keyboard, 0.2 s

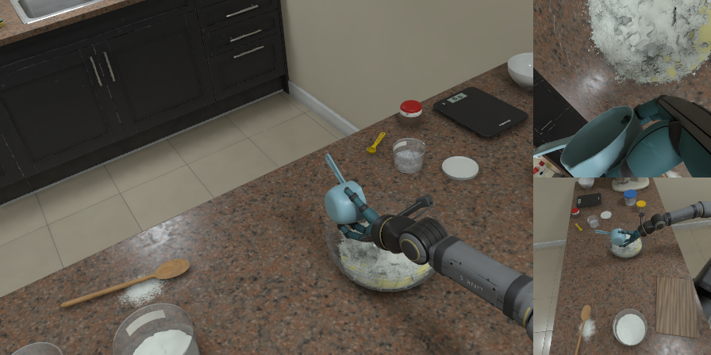R 68 751 797, -57 -20 80, -15 98 13, 74, tips 13 -4 105, 17 84 106, 3 81 105. Camera 1834, -8 63 77, 99 12 0

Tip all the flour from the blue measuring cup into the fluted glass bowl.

> a21 r1 s1 i4 q1 l7 x15
